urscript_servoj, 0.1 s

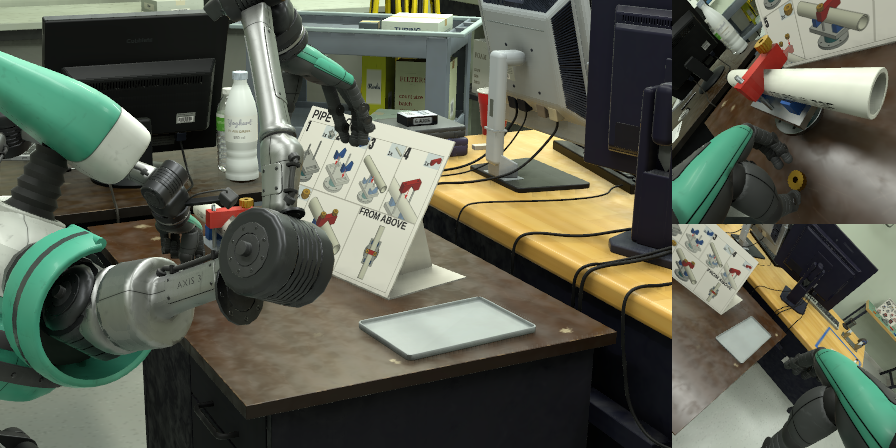R joints 169 66 -75 105 -76 115 -138, 429 -286 385, 0 0 -100, 100 0 0, 96, tips 15 -12 123, 21 106 124, 4 106 125, -13 107 122, -28 104 102. L joints 151 50 -119 126 72 -93 118, 547 207 40, 0 0 -100, -70 -72 0, 33, tips 15 -23 124, 24 -71 125, 6 -72 125, -10 -42 57, -22 -41 52. Torso joints 30. Base. Camera -452 -1378 700, 62 73 -29, 77 -64 0
servoj([2.9466, 1.1559, -1.3109, 1.8266, -1.3309, 2.0119, -2.4035]) # right
rq_move(0) # right
set_thumb([0.015, -0.012, 0.123]) # right
set_index([0.021, 0.106, 0.124]) # right
set_middle([0.004, 0.106, 0.125]) # right
set_ring([-0.013, 0.107, 0.122]) # right
set_little([-0.028, 0.104, 0.102]) # right
servoj([2.6371, 0.8783, -2.0831, 2.2025, 1.2641, -1.6248, 2.0532]) # left
rq_move(167) # left
set_thumb([0.015, -0.023, 0.124]) # left
set_index([0.024, -0.071, 0.125]) # left
set_middle([0.006, -0.072, 0.125]) # left
set_ring([-0.010, -0.042, 0.057]) # left
set_little([-0.022, -0.041, 0.052]) # left
set_torso([0.030])
set_base([0.000, 0.000, 0.0000])

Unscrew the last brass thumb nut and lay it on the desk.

servoj([2.9452, 1.1568, -1.3117, 1.8282, -1.3313, 2.0105, -2.4031]) # right
servoj([2.6371, 0.9659, -2.0085, 2.2371, 1.2375, -1.5985, 1.8513]) # left
rq_move(155) # left
set_thumb([0.015, -0.021, 0.124]) # left
set_index([0.024, -0.073, 0.125]) # left
set_middle([0.006, -0.073, 0.125]) # left
set_ring([-0.010, -0.041, 0.063]) # left
set_little([-0.021, -0.040, 0.055]) # left
set_base([0.000, 0.000, 0.0003])
